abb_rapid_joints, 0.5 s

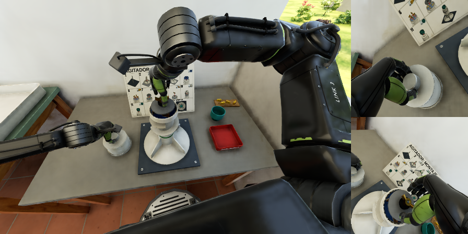R joints 110 32 -82 122 78 -91 80, 409 -48 323, 0 0 -100, 99 17 0, 56, tips 15 12 124, 21 82 126, 4 82 126, -12 83 122, -28 84 109. L joints 92 55 -113 125 39 -64 86, 451 200 86, 0 0 -100, -100 0 0, 35, tips 16 -27 124, 22 -78 125, 3 -76 125, -12 -71 122, -27 -88 110. Torso joints 332. Camera 97 -19 584, 62 -16 -77, -25 -97 0
T_ROB_R: MoveAbsJ [110.1,32.2,-81.6,122.1,77.9,-90.9,80.3], vmax, fine, tool0;
T_ROB_R: g_MoveTo 55.7;
T_ROB_R: Set_thumb [14.9,11.6,124.4];
T_ROB_R: Set_index [20.5,82.4,125.7];
T_ROB_R: Set_middle [4.1,82.3,125.8];
T_ROB_R: Set_ring [-12.4,82.7,121.6];
T_ROB_R: Set_little [-27.7,84.5,109.4];
T_ROB_L: MoveAbsJ [92.1,55.5,-112.9,124.6,39.4,-64.2,85.7], vmax, fine, tool0;
T_ROB_L: g_MoveTo 34.9;
T_ROB_L: Set_thumb [15.7,-26.9,123.8];
T_ROB_L: Set_index [21.8,-77.9,125.3];
T_ROB_L: Set_middle [3.5,-75.7,125.1];
T_ROB_L: Set_ring [-12.4,-71.3,121.7];
T_ROB_L: Set_little [-27.4,-88.0,109.6];
Set_torso [331.9];

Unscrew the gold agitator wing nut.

T_ROB_R: MoveAbsJ [109.9,32.4,-81.6,122.3,77.8,-90.9,80.4], vmax, fine, tool0;
T_ROB_R: g_MoveTo 55.6;
T_ROB_R: Set_thumb [15.2,11.7,124.3];
T_ROB_R: Set_ring [-12.4,83.2,121.6];
T_ROB_L: MoveAbsJ [91.3,55.0,-112.9,124.3,38.6,-64.1,86.3], vmax, fine, tool0;
T_ROB_L: g_MoveTo 20.5;
T_ROB_L: Set_thumb [18.6,-57.9,111.4];
T_ROB_L: Set_index [20.9,-59.4,121.3];
T_ROB_L: Set_middle [4.0,-64.7,121.8];
T_ROB_L: Set_ring [-12.4,-70.8,121.8];
T_ROB_L: Set_little [-27.5,-89.1,109.6];
